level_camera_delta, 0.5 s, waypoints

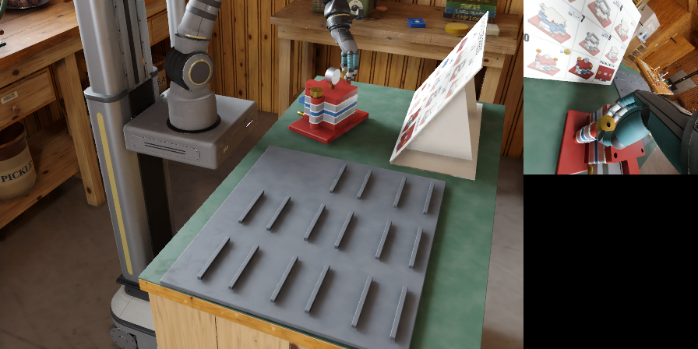R 224 532 1298, 0 100 0, 23 0 -97, 23, tips 13 21 104, 19 57 105, 4 57 104. Base. Camera 657, 0 55 84, 100 1 0

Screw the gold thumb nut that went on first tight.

R499500499500507500503t500499500i500502500m500502500 B500500500
